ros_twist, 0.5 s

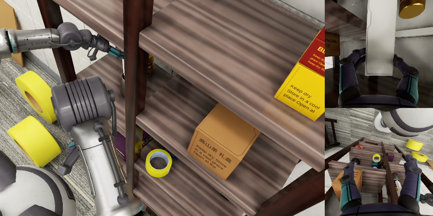R 173 -88 242, 0 0 -100, -31 95 0, 83, tips 0 -50 96, 8 49 97, -8 49 97. L 518 191 96, 78 -44 -45, 51 86 4, 38, tips 0 26 95, 8 -23 97, -8 -24 96. Camera 67 -277 705, 49 31 -82, 65 -75 10

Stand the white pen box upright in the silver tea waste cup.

right_twist: {linear: {x: 0.000, y: 0.000, z: 0.000}, angular: {x: 0.00, y: 0.00, z: 0.00}}
right_gripper: {position: 0.083}
right_thumb: {thumb_x: 0.000, thumb_y: 0.000, thumb_z: 0.000}
right_index: {index_x: 0.000, index_y: 0.000, index_z: 0.000}
right_middle: {middle_x: 0.000, middle_y: 0.000, middle_z: 0.000}
left_twist: {linear: {x: 0.015, y: 0.006, z: -0.002}, angular: {x: -0.03, y: 0.00, z: 0.05}}
left_gripper: {position: 0.023}
left_thumb: {thumb_x: 0.000, thumb_y: 0.000, thumb_z: 0.000}
left_index: {index_x: 0.000, index_y: 0.000, index_z: 0.000}
left_middle: {middle_x: 0.000, middle_y: 0.000, middle_z: 0.000}
